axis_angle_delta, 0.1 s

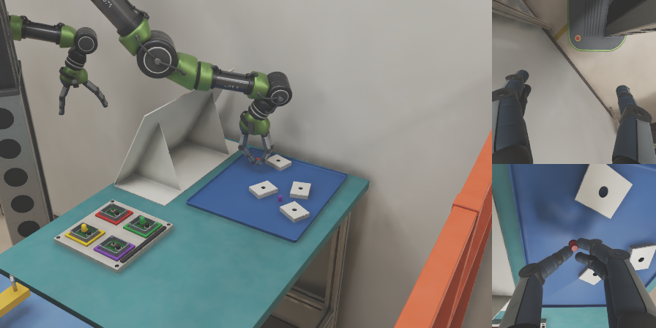R 562 -267 914, 4 -7 -100, 81 -58 8, 3, tips 0 -10 144, 12 12 147, -12 8 145. L 100 219 945, 12 -1 -99, -99 9 -12, 126, tips 0 75 145, 12 -74 147, -12 -74 147. Base. Camera 74 -1545 1695, 29 81 -50, 94 -33 1

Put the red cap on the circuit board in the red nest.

right position: 2.3 4.0 4.4; rotation: -0.18 -0.90 -0.40 3.8; gripper: 0.0; thumb: 0.0 0.4 -0.2; index: 0.0 -0.5 -0.1; middle: 0.0 0.0 0.0
left position: 0.0 0.0 0.0
base: 0.0 0.0 0.0
